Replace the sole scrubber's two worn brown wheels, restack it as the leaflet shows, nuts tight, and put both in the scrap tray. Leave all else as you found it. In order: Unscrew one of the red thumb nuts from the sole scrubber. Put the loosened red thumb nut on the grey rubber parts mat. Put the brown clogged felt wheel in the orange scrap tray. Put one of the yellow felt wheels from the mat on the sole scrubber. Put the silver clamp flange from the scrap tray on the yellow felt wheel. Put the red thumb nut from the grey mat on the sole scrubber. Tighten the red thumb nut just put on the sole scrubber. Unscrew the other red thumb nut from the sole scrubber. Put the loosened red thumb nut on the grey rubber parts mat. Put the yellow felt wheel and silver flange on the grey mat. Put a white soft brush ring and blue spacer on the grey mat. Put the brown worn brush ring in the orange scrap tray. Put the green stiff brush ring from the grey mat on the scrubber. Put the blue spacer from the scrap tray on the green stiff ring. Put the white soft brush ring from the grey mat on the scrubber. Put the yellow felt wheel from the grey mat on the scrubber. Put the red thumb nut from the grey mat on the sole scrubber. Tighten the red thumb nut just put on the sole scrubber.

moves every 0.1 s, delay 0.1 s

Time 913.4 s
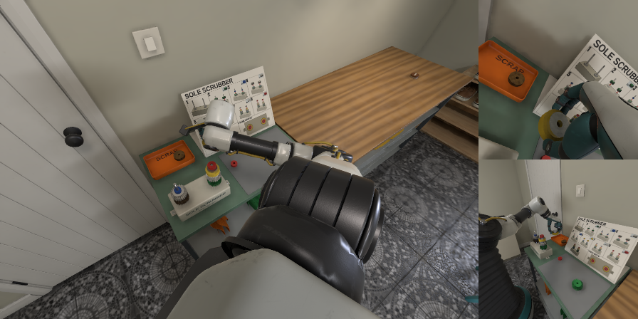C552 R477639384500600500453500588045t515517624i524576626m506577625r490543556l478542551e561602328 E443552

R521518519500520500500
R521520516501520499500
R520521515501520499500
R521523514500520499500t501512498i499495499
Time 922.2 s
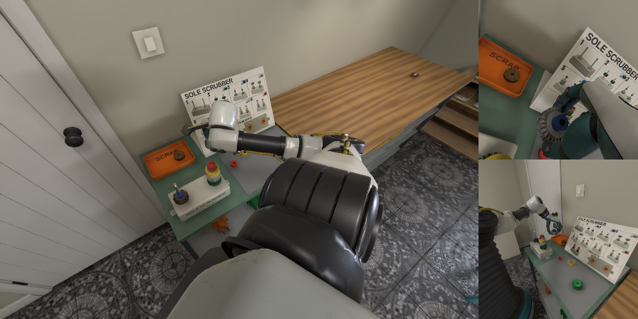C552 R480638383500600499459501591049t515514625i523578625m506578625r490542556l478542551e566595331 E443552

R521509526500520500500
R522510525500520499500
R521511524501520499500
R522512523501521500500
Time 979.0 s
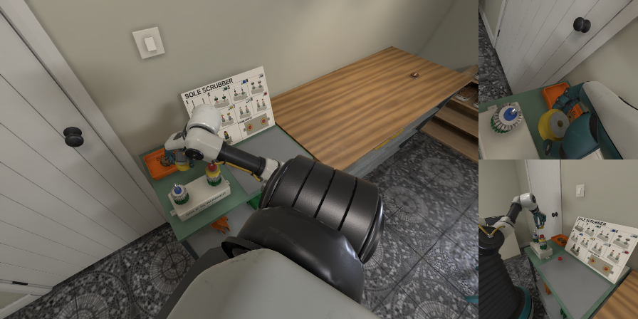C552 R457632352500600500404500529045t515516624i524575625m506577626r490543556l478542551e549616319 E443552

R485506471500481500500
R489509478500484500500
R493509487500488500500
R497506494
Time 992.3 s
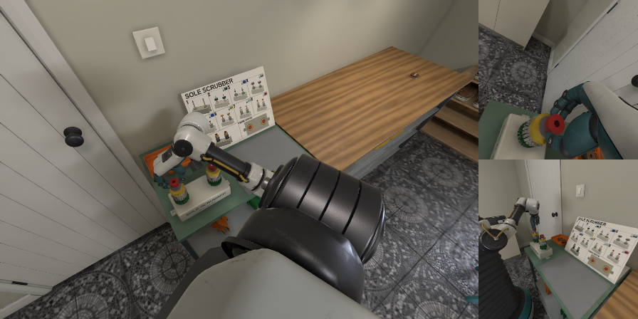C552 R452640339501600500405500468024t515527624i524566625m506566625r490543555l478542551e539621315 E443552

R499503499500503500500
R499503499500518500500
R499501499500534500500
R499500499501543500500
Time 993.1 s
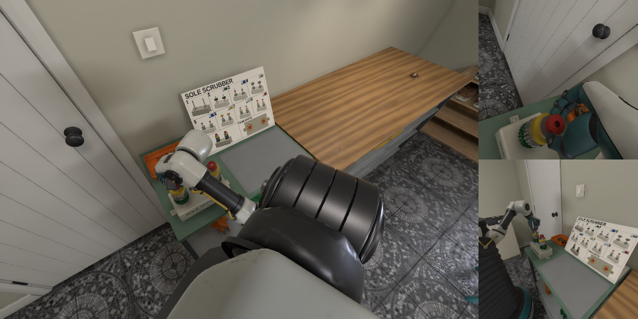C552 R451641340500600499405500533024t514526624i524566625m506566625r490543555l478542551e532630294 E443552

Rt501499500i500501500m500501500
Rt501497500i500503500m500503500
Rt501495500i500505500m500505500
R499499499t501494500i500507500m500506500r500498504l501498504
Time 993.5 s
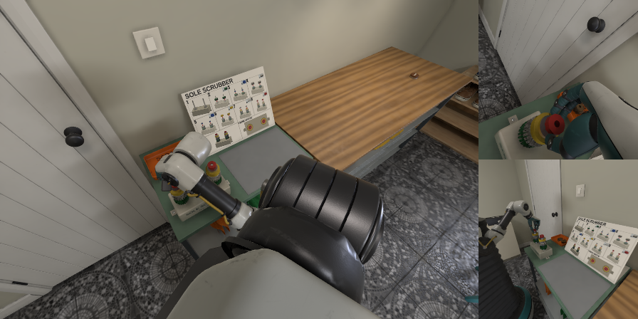C552 R452641340500600499407501537030t515524624i524568625m506568625r490543555l478542551e529631290 E443552

Rt500496500l500499503
Ri499503500r500498507l501498506
Rr500500504l500499503
Rr500500502l500500503
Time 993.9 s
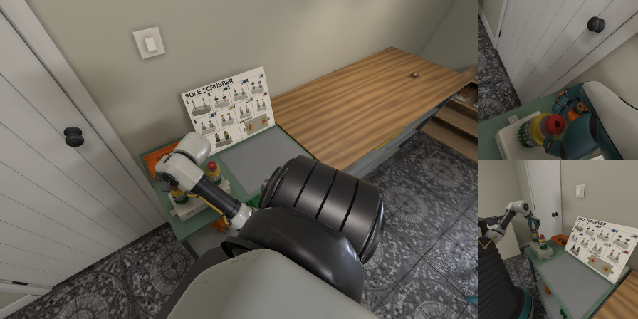C552 R451641340500600499407501537040t515519624i524574625m506574625r490541562l478539556e529631290 E443552

Rr500500502l500500502
Rr500499503
Rr500500502
Rr500500502l501500501
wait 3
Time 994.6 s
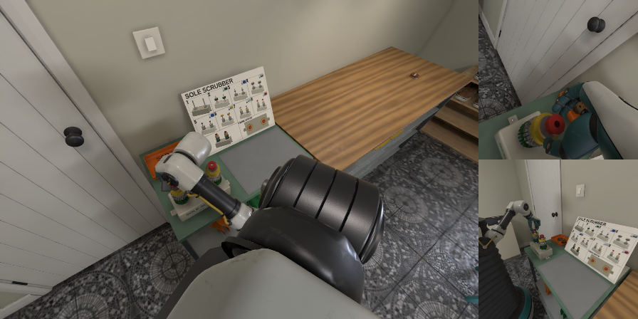C552 R451641340500600499407501537040t515519624i523574625m506574625r490540566l479539559e529631290 E443552

R499499500
hold
R499499499
hold
hold
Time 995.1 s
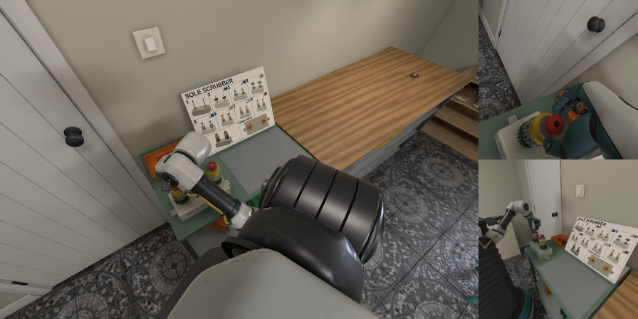C552 R451641340500600499407501537040t515519624i523574625m506574625r490540566l479539559e529631290 E443552

R503498515501494500500t500503500
R507498530501489500500t500507499i500497500m500498500r500500498l500500499
R498497525500485500500t500503500i500499500m500499500r500499500l500500501
R477498499499484500500t500505499i500497500m500497500r500500499l500500499
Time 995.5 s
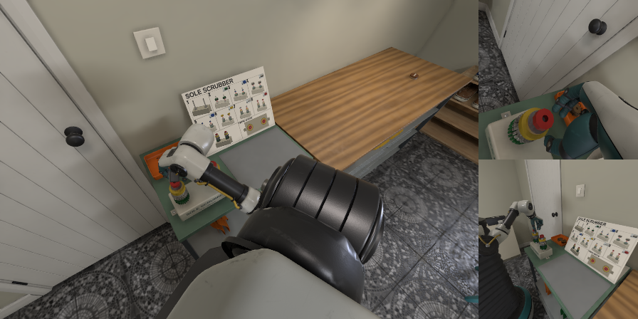C552 R453641347501600500404501528035t515523624i523573625m506573625r490540565l479539559e536628302 E443552

R470497469500483501500t500498500i501500500m500500501r500500501l500500501
R483498448501483500500
R507498453500483500500t506499501i500501500
R527498469499484501500t518508502
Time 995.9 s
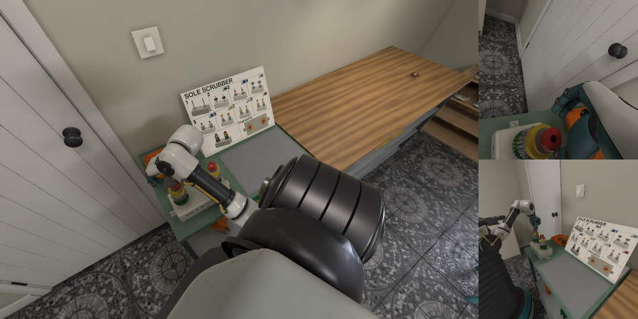C552 R446641335501600500400501505049t497508622i524572625m506572626r490540566l479539560e526630295 E443552

R533499496500485500500t513514500
R526501522499486500500t503504500
R514501541499486500500
R493500545499486499500t498499500
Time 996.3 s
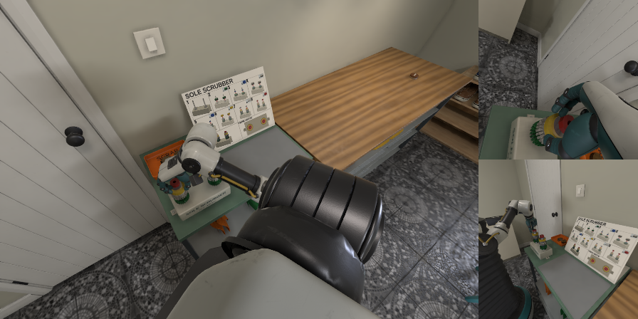C552 R456641337500600500401500483038t517522624i524573625m508579627r490540566l479539560e545623309 E443552

R472500539500485499500i500499500
R464500511500484499500m499490497
R468498477501483500500i499495500m500498499
R492497456501486500500i500499500
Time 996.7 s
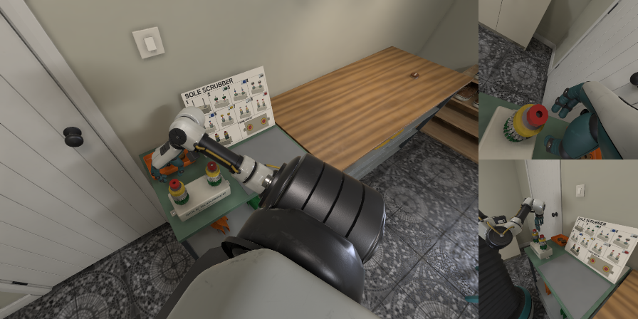C552 R447642345501600499408500462035t515522624i524573625m506571625r490540566l479539560e533619318 E443552

R517496453501490500500
R536499469500494500500
R543499488t519509502
R528499516t515513500
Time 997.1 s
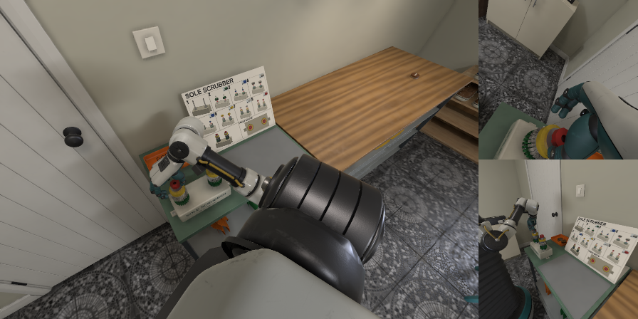C552 R454642332500600500413500450041t510516624i524572625m507572625r490540566l479539560e535623311 E443552

R505499539t504503500
R479500543t500499500
R461500538
R460501513m497487498
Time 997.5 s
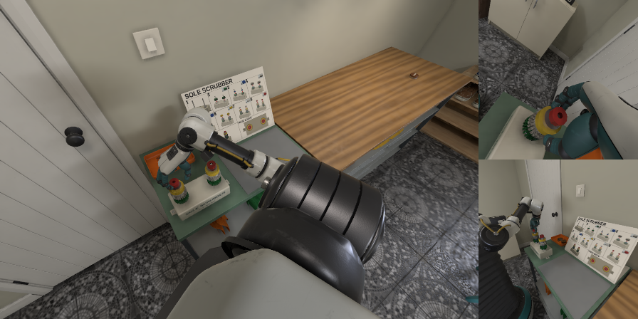C552 R453641345499600500414499449042t516522624i527581626m507578626r490540566l479539560e541616324 E443552

R471499481i498494499
R494497459i499499500m500499500
R516496452m500501500
R535497467
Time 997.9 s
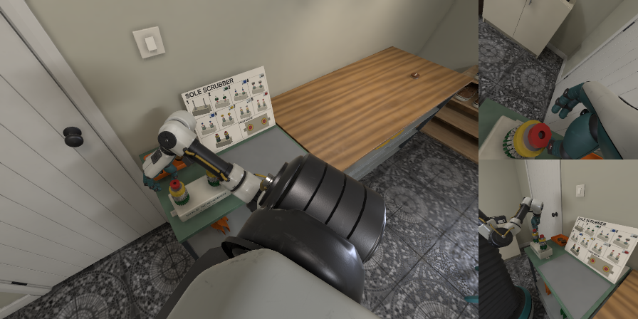C552 R446642337500600501413500450038t504519623i523572625m506572625r490540566l479539560e526623312 E443552

R543497487t518507502
R530496514t517516501
R509497538t504504500
R482499544t500500501
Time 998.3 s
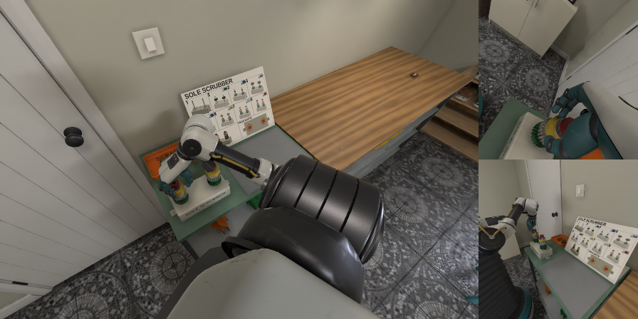C552 R457641337500600500413500450036t516523624i523572625m507575626r490540566l479539560e545617319 E443552

R463501539t498499500m498491499
R460502516m498487498
R468500484i499493499m500496499
R491498460i500498500m500499500
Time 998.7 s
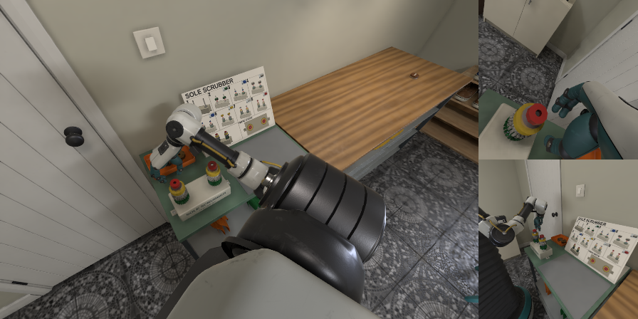C552 R447642346500600499413500450036t515522624i523573625m506572625r490540566l479539560e531618320 E443552

R513496451
R533497465i500501500
R543499483t512501502
R538500507t523505504
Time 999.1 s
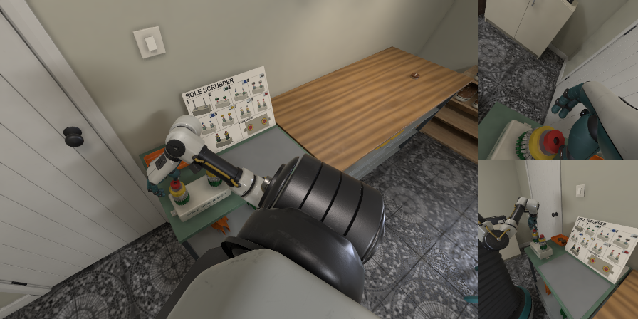C552 R452641333500600501414501450042t495515621i524572625m506572625r490540566l479539560e533624310 E443552

R518501531t514505501
R489500543t505501500
R467501541t501499500
R459502521m496486498
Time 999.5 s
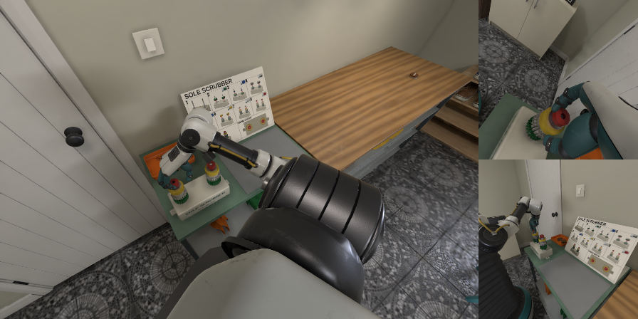C552 R454641343499600499414499449045t516522624i527580626m509585627r490540566l479539560e543615325 E443552

R465501492500501499500i497489499m499492498
R487499465i499497500m500498500
R510498453
R530498463m500501500
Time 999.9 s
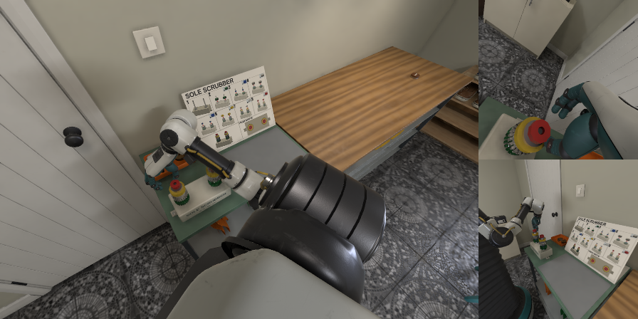C552 R446642338500600500413500450037t508519624i523572625m506571625r490540566l479539560e527622314 E443552

R541498479t511506501
R531497507t513515501
R512498533t505504500
R486500543t503500500
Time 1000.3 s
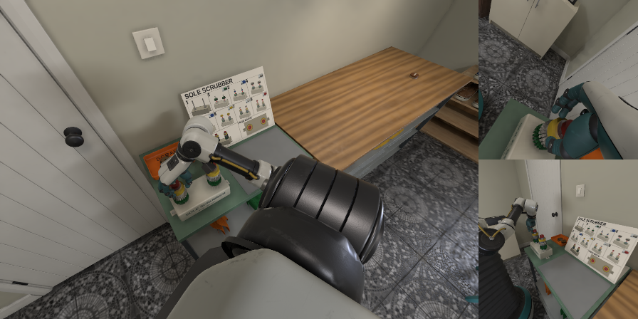C552 R457641336500600500413500450034t513523624i523572625m507572625r490540566l479539560e544618318 E443552

R467501541
R461503521m497487498
R468501493i498491499m499495499
R488498466i500498500m500499500
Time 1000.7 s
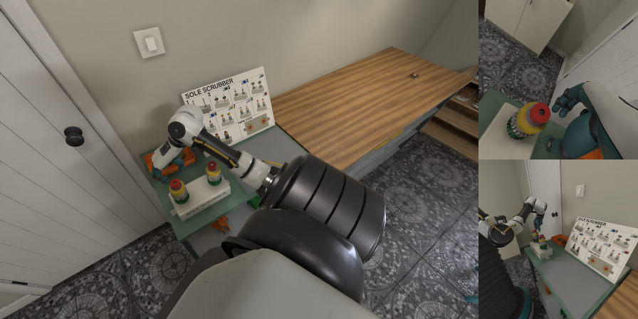C552 R447642346500600499413500450036t515522624i523573626m506573625r490540566l479539560e532618321 E443552

R509496454
R527497462i500501500
R536498476
R529497501t517514501
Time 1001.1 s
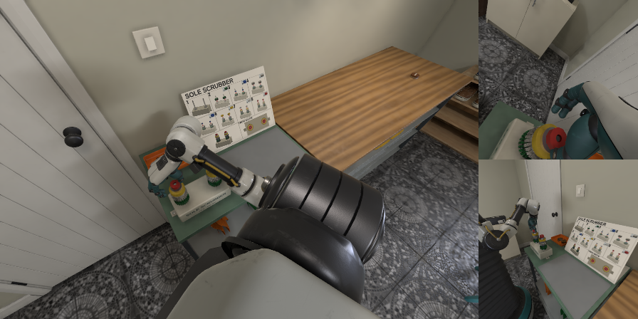C552 R452642332500600500413500450044t507513624i523572625m506572625r490540566l479539560e532624311 E443552

R514498527t505505500
R492500540t501501500
R474500539t499499500
R466501522m498489498
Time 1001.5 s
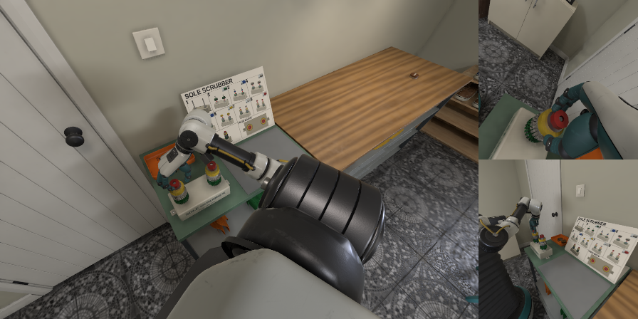C552 R454641342500600499414499450042t516522624i525578626m508580627r490540566l479539560e542616322 E443552

R468501498i498492499m499495499
R485500472m500499500
R505498458i500499500
R525497463m500501500
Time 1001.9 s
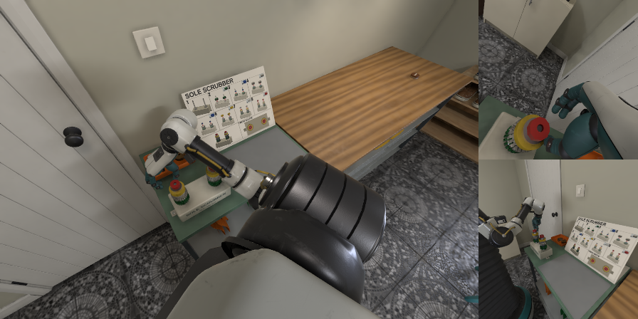C552 R446642339500600500413500450037t511520624i523572625m506572625r490540566l479539560e527622315 E443552

R535498477t508504500
R529497499t516513501i500501500
R516497523t506506500
R495499536t502501500
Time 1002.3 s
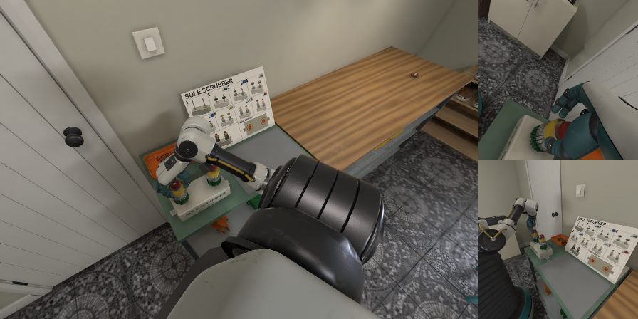C552 R456642335500600500413500450035t515522624i523572625m506572625r490540566l479539560e542620316 E443552

R478500537
R470501522t499499500i500499500m498489498
R471500502i498492499m499494499
R485499477m500499500
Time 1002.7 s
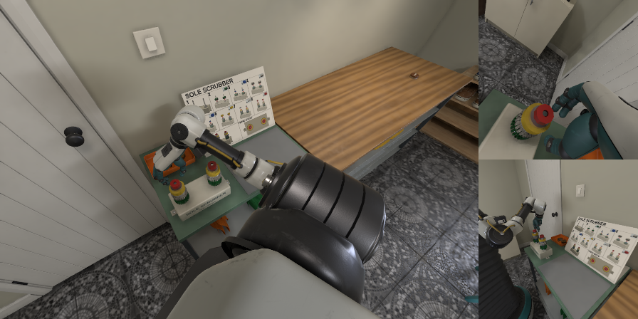C552 R449642345500600499413500450036t515522624i524574625m506573625r490540566l479539560e534618321 E443552

R502498462i500499500
R520498464
R529498475
R517497494499498500500t511511500
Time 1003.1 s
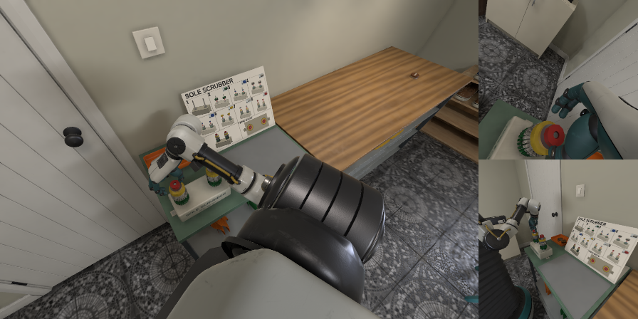C552 R451642334500600500413500450043t509514624i524572625m506572625r490540566l479539560e532623312 E443552

R497498516500495500500t504505500
R487499521t501501500
hold
Rt500499500
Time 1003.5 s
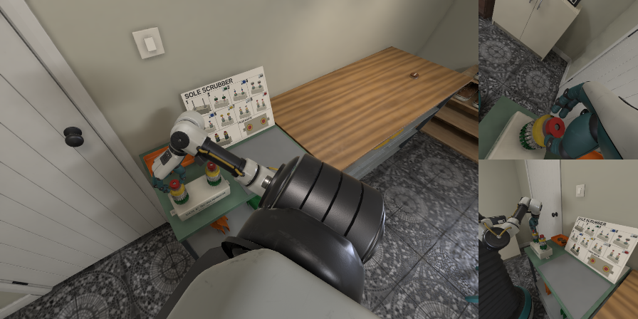C552 R451642339500600500416500446035t515522624i524572625m506572625r490540566l479539560e535620317 E443552

hold
hold
hold
hold
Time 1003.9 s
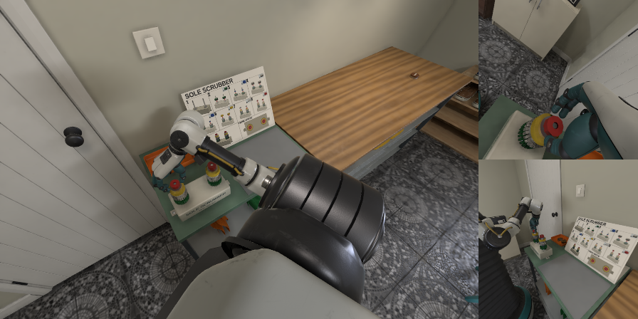C552 R451642339500600500416500446035t515521624i524572625m506572625r490540566l479539560e535620318 E443552

hold
hold
R500500499
R501501499t500504500i500495500m500495500
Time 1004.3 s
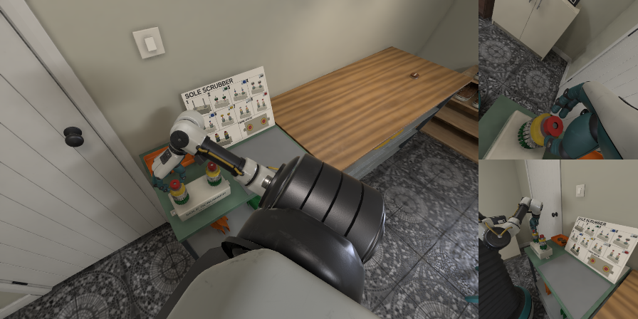C552 R451642339500600500416500446035t515521624i524572625m506572625r490540566l479539560e535620318 E443552

hold
R500500499t500504500i500495500m500495500
Rt500499500i500495500m500495500
Ri500495500m500495500
